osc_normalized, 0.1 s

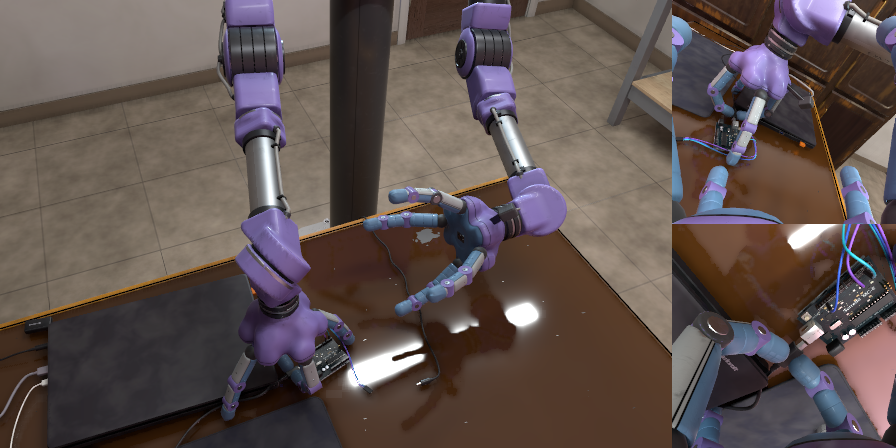R 771 -296 11, 8 3 -100, 91 42 9, 5, tips 0 -7 162, 119 3 175, 2 18 161, -119 0 176. L 694 -95 182, 20 -98 0, -27 -5 96, 195, tips 0 110 179, 110 0 179, 0 -110 179, -110 0 179. Camera 1271 -327 904, -67 14 -73, 20 98 1

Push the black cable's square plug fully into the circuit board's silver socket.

[-0.003, 0.003, -0.004, 0.000, 0.000, 0.012, 1.00, 0.000, 0.000, 0.000, 0.000, 0.000, 0.000, 0.000, 0.000, 0.000, 0.000, 0.000, 0.000, 0.030, -0.106, -0.036, 0.004, -0.024, 0.005, -1.00, 0.000, 0.000, 0.000, 0.000, 0.000, 0.000, 0.000, 0.000, 0.000, 0.000, 0.000, 0.000]
